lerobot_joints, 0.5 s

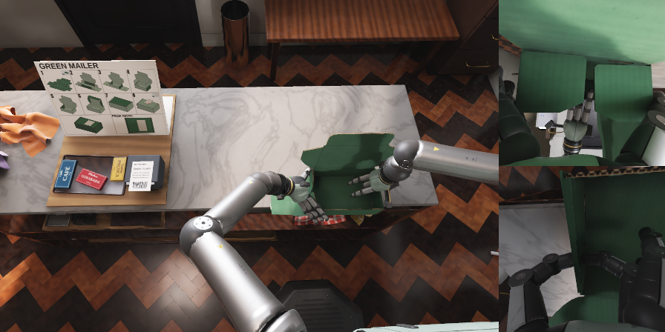R joints 84 21 -111 86 -71 -13 65, 546 -146 909, 9 -13 -99, 0 99 -13, 5, tips 0 -17 128, 23 82 144, 0 6 129, -23 87 141. L joints 64 40 -103 79 -22 29 -47, 537 60 891, 1 -82 -58, 100 1 -1, 126, tips 0 99 128, 23 -100 130, 0 -95 133, -23 -101 131. Torso joints 866. Base. Camera 200 338 1940, 40 -2 -92, -4 -100 1
{"right_j1.pos": 83.6, "right_j2.pos": 21.5, "right_j3.pos": -111.0, "right_j4.pos": 86.3, "right_j5.pos": -71.1, "right_j6.pos": -12.5, "right_j7.pos": 65.5, "right_grip.pos": 4, "right_thumb_x.pos": 0.0, "right_thumb_y.pos": -16.6, "right_thumb_z.pos": 128.2, "right_index_x.pos": 23.0, "right_index_y.pos": 81.7, "right_index_z.pos": 143.6, "right_middle_x.pos": 0.0, "right_middle_y.pos": 5.9, "right_middle_z.pos": 128.6, "right_ring_x.pos": -23.0, "right_ring_y.pos": 86.8, "right_ring_z.pos": 141.0, "left_j1.pos": 63.5, "left_j2.pos": 39.9, "left_j3.pos": -102.8, "left_j4.pos": 78.6, "left_j5.pos": -21.8, "left_j6.pos": 29.4, "left_j7.pos": -46.9, "left_grip.pos": 100, "left_thumb_x.pos": 0.0, "left_thumb_y.pos": 99.4, "left_thumb_z.pos": 127.5, "left_index_x.pos": 23.0, "left_index_y.pos": -100.2, "left_index_z.pos": 130.4, "left_middle_x.pos": 0.0, "left_middle_y.pos": -95.2, "left_middle_z.pos": 133.3, "left_ring_x.pos": -23.0, "left_ring_y.pos": -100.9, "left_ring_z.pos": 130.6, "t1.pos": 866.2, "forward.pos": 0.0, "left.pos": 0.0, "turn_left.pos": 0.0}

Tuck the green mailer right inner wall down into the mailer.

{"right_j1.pos": 83.4, "right_j2.pos": 21.2, "right_j3.pos": -111.3, "right_j4.pos": 86.0, "right_j5.pos": -71.1, "right_j6.pos": -12.6, "right_j7.pos": 65.4, "right_grip.pos": 6, "right_thumb_x.pos": 0.0, "right_thumb_y.pos": -17.6, "right_thumb_z.pos": 128.2, "right_index_x.pos": 23.0, "right_index_y.pos": 82.2, "right_index_z.pos": 143.1, "right_middle_x.pos": 0.0, "right_middle_y.pos": 6.9, "right_middle_z.pos": 128.6, "right_ring_x.pos": -23.0, "right_ring_y.pos": 86.2, "right_ring_z.pos": 141.1, "left_j1.pos": 63.1, "left_j2.pos": 39.9, "left_j3.pos": -102.8, "left_j4.pos": 79.1, "left_j5.pos": -21.1, "left_j6.pos": 28.6, "left_j7.pos": -47.3, "left_grip.pos": 100, "left_thumb_x.pos": 0.0, "left_thumb_y.pos": 97.1, "left_thumb_z.pos": 129.7, "left_index_x.pos": 23.0, "left_index_y.pos": -99.7, "left_index_z.pos": 130.4, "left_middle_x.pos": 0.0, "left_middle_y.pos": -95.9, "left_middle_z.pos": 133.6, "left_ring_x.pos": -23.0, "left_ring_y.pos": -101.9, "left_ring_z.pos": 128.7, "t1.pos": 865.9, "forward.pos": 0.0, "left.pos": 0.0, "turn_left.pos": 0.0}
